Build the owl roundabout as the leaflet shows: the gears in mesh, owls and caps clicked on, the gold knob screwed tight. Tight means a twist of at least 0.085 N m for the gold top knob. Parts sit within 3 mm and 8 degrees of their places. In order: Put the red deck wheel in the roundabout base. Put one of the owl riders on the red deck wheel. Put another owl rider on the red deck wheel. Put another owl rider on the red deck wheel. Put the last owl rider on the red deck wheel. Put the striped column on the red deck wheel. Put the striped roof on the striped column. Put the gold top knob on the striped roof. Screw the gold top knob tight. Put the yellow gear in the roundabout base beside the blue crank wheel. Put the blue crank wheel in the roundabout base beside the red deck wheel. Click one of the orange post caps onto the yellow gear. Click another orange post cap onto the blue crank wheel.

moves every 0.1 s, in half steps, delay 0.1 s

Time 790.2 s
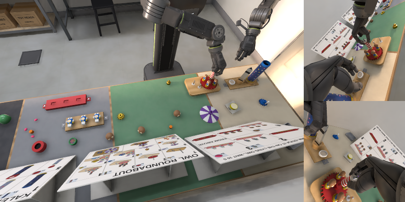C560 R588651387499600497551498414012t513526604i520549606m505551606r491536547l482535543e503584412 L622644411500600499527500596026t513480605i520442605m505441605r491466555l482466549e670589496

R498514500
R498514500
R498514500
R498514502
R498514502
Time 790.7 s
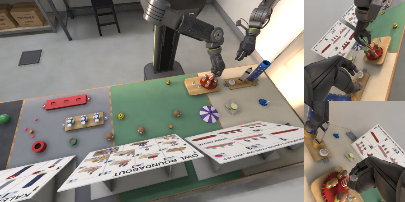C560 R588654387500600497551498414012t513526604i520549606m505551606r491536547l482535543e504586411 L622644411500600499527501596026t513480605i520442605m505441605r491466555l482466549e670589496

R498514502
R498514502
R498514502e506504500
R498512502
R498508502
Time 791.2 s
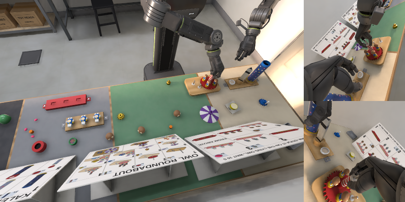C560 R588657387500600497551498414012t513526604i520549606m505551606r491536547l482535543e504587411 L622644411500600499527501596026t513480605i520442605m505441605r491466555l482466549e670589496

R498504502
R498504502
hold
R498502500
hold
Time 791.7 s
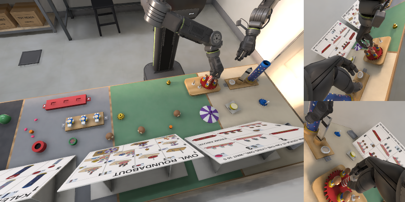C560 R588658387500600497551498414012t513526604i520549606m505551606r491536547l482535543e505587411 L622644411500600499527501596026t513480605i520442605m505441605r491466555l482466549e670589496

hold
Rt500515495i498492497
Rt501517494i498491496m500492496
Rt501518493i498490496m500491496
hold
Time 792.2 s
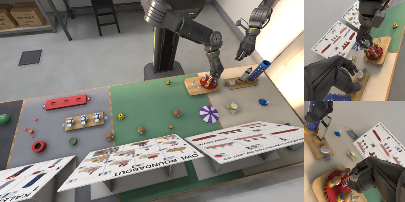C560 R588658387500600497551498414011t512526604i520549605m505550605r491536547l482535543e505587411 L622644411500600499527501596026t513480605i520442605m505441605r491466555l482466549e670589496

Rt501510497i499495498m500496498
Rt500500501i500500501m499500500
Rt500499500i500501500m500501500
Rt500499500i500502500m500502500
Rt500498500i500502500m500502500
Rt500498500i500503500m500503500
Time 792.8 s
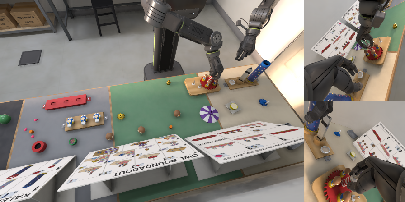C560 R588658387500600497551498414016t512523604i520551606m505552606r491536547l482535543e505587411 L622644411500600499527501596026t513480605i520442605m505441605r491466555l482466549e670589496

Rt500492500i500510500m500509500r500500502l500500501
Rt500492500i500511500m500510500r500499503l501498504
Rt501495500r500499506l500499503
Rl501498503
Rl501499502
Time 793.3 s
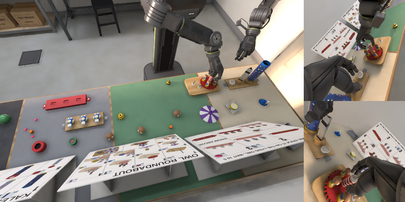C560 R588658387500600497551498414035t513516605i520563606m505563606r491534552l482533547e505587411 L622644411500600499527501596026t513480605i520442605m505441605r491466555l482466549e670589496

Rr500500502l501499502
hold
Rl500500501
Rr500500501l500500501
hold
Rl500500501
Rr500499501
hold
R494498500
R490494498
R484488494
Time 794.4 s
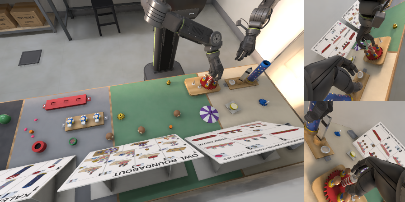C560 R588658387500600497551498414035t513516605i520563606m505563606r491533556l482532550e505587411 L622644411500600499527501596026t513480605i520442605m505441605r491466555l482466549e670589496

R478482490
R472476484
R468472478
R466472464502502498500
R467478446502506498500
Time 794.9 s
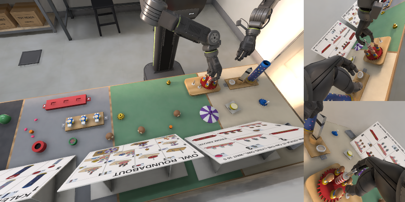C560 R584655384500600497551498414035t513516605i520563606m505563606r491533556l482532550e501586411 L622644411500600499527501596026t513480605i520442605m505441605r491466555l482466549e670589496

R469484426504512498500
R473490408504516498500
R479500400504518498500
R487510398
R497524400502510500500
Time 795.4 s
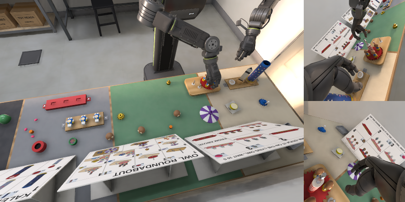C560 R579653366501600500543500410035t513516605i520563606m505563606r491533556l482532550e498588410 L622644411500600499527501596026t513480605i520442605m505441605r491466555l482466549e670589496

R505536404
R509546406
R511552408
R513554412
R513552416496500498500
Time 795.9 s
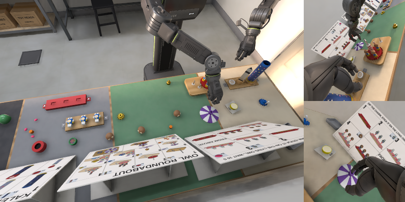C560 R580660349500600502541502409035t513516605i520563606m505563606r491533556l482532550e507597410 L622644411500600499527501596026t513480605i520442605m505441605r491466555l482466549e670589496

R511550432
R507548452
R504546474
R500540490
R498534498
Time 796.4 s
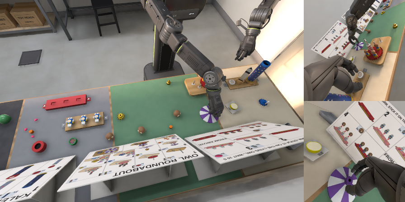C560 R582670337501600501541501409035t513516605i520563606m505563606r491533556l482532550e523611414 L622644411500600499527501596026t513480605i520442605m505441605r491466555l482466549e670589496

R498524500
R498516502
hold
hold
hold
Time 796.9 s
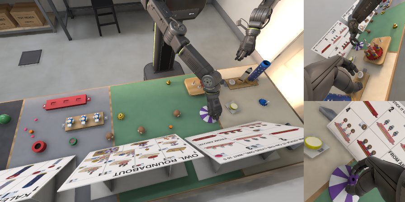C560 R583674337501600500541500409035t513516605i520563606m505563606r491533556l482532550e529616418 L622644411500600499527501596026t513480605i520442605m505441605r491466555l482466549e670589496

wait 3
R496496506
R494494508t500503500i500495500m500497500
Rt500505500i500493500m500494500
Rt500505500i500493500
Rt500505500i500493500m500494500
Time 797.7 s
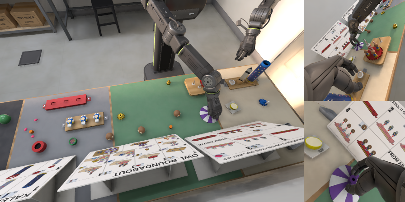C560 R583674337501600500541500409029t513518605i520559606m505561606r491533556l482532550e527615416 L622644411500600499527501596026t513480605i520442605m505441605r491466555l482466549e670589496

Rt500504500i500493500m500494500
Rt500504500i500493500m500494500 L498498502
Rt500504500i500493500m500494500
Rt499500500i500498499m500494500
Rt500505499i499495499m500498499
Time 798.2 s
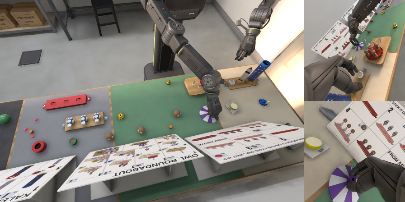C560 R582674337501600500541500409017t513522605i520550607m505553606r491533556l482532550e526615416 L622644411500600499527501596026t513480605i520442605m505441605r491466555l482466549e670589496

Rt501513496i499493497m500496497r500501498l501501499
Rt502520494i498491497m500494496r500500497l501500498
Rt502521493i498491496m500492496l501500498
Ri498490496r500500498l501500498
Rr500500498l501500498
Rt502519494r500500498l500500498
hold
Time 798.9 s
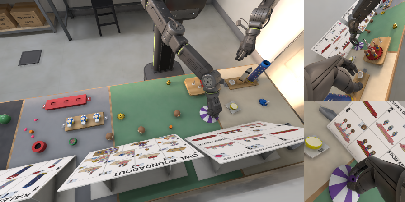C560 R582674337501600500541500409013t513524604i521548605m506551605r492533551l482533546e526615416 L622644411500600499527501596026t513480605i520442605m505441605r491466555l482466549e670589496

Rr500500498l500500498
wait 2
Rt502514496i497493498m499494498r500501498l500501499
hold
R496492504r500501498l500501499
R494486504l500501499
R496476506e486494492
R496466508
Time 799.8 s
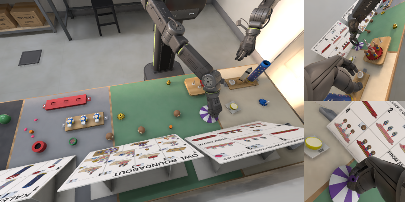C560 R582673337501600500541500409014t513524604i520549606m504551605r492534548l482534543e526614416 L622644411500600499527501596026t513480605i520442605m505441605r491466555l482466549e670589496

R496456512
R494446516t502515496i498491496r500501499l500501500
R498436530500498500500m500493497
R501428544500494500500t502516495i498490496
R503420558502492500500t502518494m500492496r500501500
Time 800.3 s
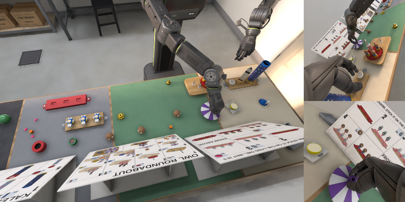C560 R582664340501600500541500409014t513524605i520549606m504551605r492535547l482535543e516607412 L622644411500600499527501596026t513480605i520442605m505441605r491466555l482466549e670589496

R505414566502492500500t502519493i498489496
R507412570502492500500t501519494
R507414572502492500500
R505416572502492500500t501518494
R505418572502492500500
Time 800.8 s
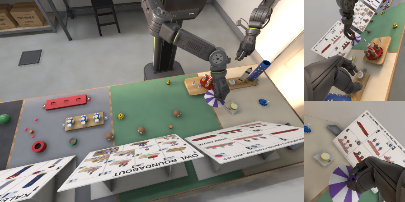C560 R584648352501600500546499411013t513524604i520549606m504551605r492536547l482535543e506595410 L622644411500600499527501596026t513480605i520442605m505441605r491466555l482466549e670589496

R505426574502492500500
R505438578500492500500
R507456588500492500500
R509472596
R511486602502494500500
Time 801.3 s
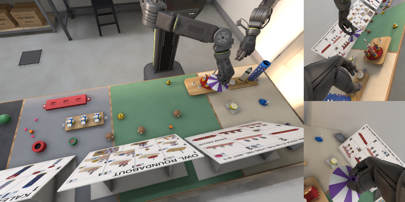C560 R585636367501600499550499414013t513524604i520549606m504551605r492536547l482535543e500586411 L622644411500600499527501596026t513480605i520442605m505441605r491466555l482466549e670589496

R511496602502494500500e494474506
R511504590e500478506
R509508574502496500500
R505514552
R500514534
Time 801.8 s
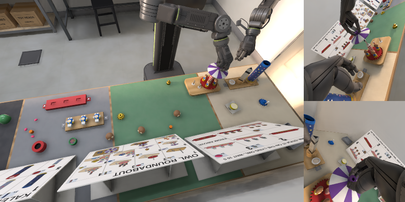C560 R588635383501600500553499415013t513524604i520549606m504551605r492536547l482535543e499583412 L622644411500600499527501596026t513480605i520442605m505441605r491466555l482466549e670589496

R498514520
R498510512
hold
R498502504
hold
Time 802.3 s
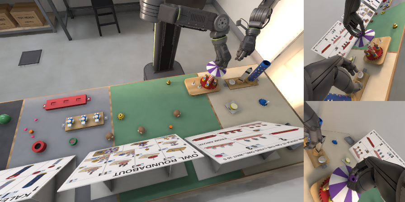C560 R588638387501600500553500415013t513524604i520549606m504551605r492536547l482535543e499583411 L622644411500600499527500596026t513480605i520442605m505441605r491466555l482466549e670589496

hold
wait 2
R500498500498500498500
R500500498496500496500
R500502500
R498504500
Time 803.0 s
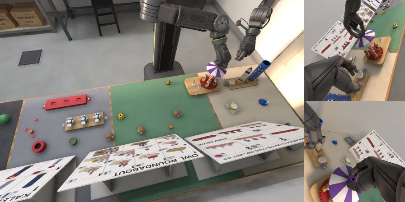C560 R588638387502600499553498415013t513524604i520549606m504551605r492536547l482535543e499583411 L622644411500600499527501596026t513480605i520442605m505441605r491466555l482466549e670589496

R496504502
R496506502
hold
R498506502
R498508502
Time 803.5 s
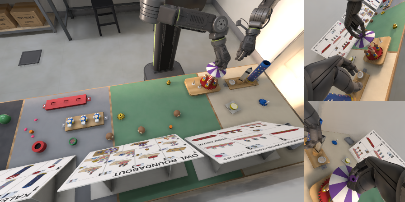C560 R588639387503600499553497415013t513524604i520549606m504551605r492536547l482535543e499584411 L622644411500600499527501596026t513480605i520442605m505441605r491466555l482466549e670589496

R498512502
R498514502
R498514502
R496512502
R496512502
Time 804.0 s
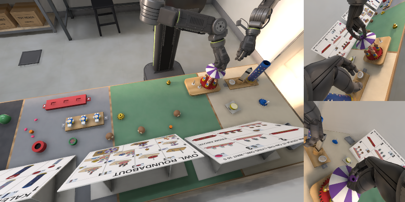C560 R588642387503600499553497415013t513524604i520549606m504551605r492536547l482535543e499585411 L622644411500600499527501596026t513480605i520442605m505441605r491466555l482466549e670589496

R496512500
R498512500
R498512500
R498512502
R498514502
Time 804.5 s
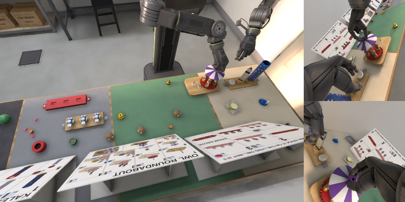C560 R588645387503600499553497415013t513524604i520549606m504551605r492536547l482535543e499587411 L622644411500600499527501596026t513480605i520442605m505441605r491466555l482466549e670589496

R498514502
R498512502
R496512502
R496512502
R496512502
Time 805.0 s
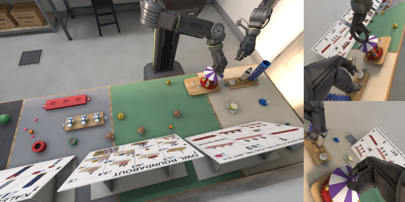C560 R588647387503600499553497415013t513524604i520549606m504551605r492536547l482535543e500588410 L622644411500600499527501596026t513480605i520442605m505441605r491466555l482466549e670589496

R498510502
R498508502
R498506500
R498504500
hold
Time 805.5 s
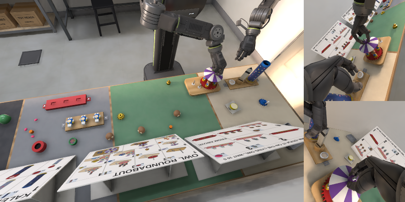C560 R588650387503600499553497415013t513524604i520548606m504551605r492536547l482535543e500589410 L622644411500600499527501596026t513480605i520442605m505441605r491466555l482466549e670589496

R498502502
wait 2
Rt500514496i498491497m500494498
Rt500505499i499497499m500498499
Rt500499500i500501500m500501500
Rt500499500i500501500
Rt500499500i500502500m500502500
Rt500498500i500502500m500503500
Rt500495499i500507499m500506500r500499501l500499501
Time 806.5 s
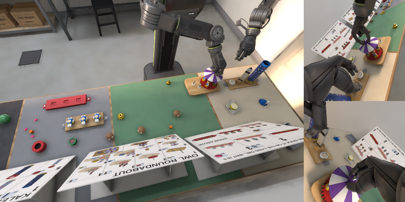C560 R588650387503600499553497415018t512522605i520551606m504553605r492536547l482535543e500589410 L622644411500600499527501596026t513480605i520442605m505441605r491466555l482466549e670589496

Rt500491500i500515499m500511500r500499504l500500502
Rt500493500i499515499m501508500r500499503l500499503
Rt500498500i500507500r500498503l501498505
Rr500499504
Ri500498500l500500502
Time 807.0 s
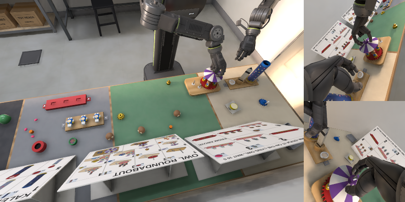C560 R588650387503600499553497415037t512515604i520565605m505563605r492534551l482533547e500589410 L622644411500600499527501596026t513480605i520442605m505441605r491466555l482466549e670589496

Rr500501503l500500502
Rr500500502
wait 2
R494494498
R490490496
R482482494
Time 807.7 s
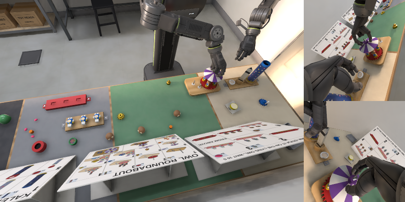C560 R588650387503600499553497415035t512516604i520564605m505563605r492534555l482533550e500589410 L622644411500600499527501596026t513480605i520442605m505441605r491466555l482466549e670589496

R476476492
R468470490
R458470489500502500500
R440476493502508500500
R422486497502516502500
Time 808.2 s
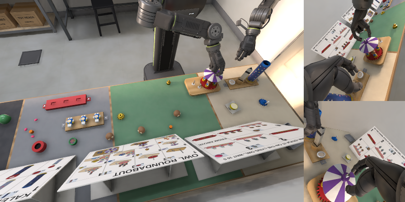C560 R583645385503600499553497415035t512516604i520564605m505563605r492534555l482533550e493586410 L622644411500600499527501596026t513480605i520442605m505441605r491466555l482466549e670589496

R406498503502522502500
R396506507502526502500
R390512509502528504500
R390516509502528504500
R392520507502524504500e424502519
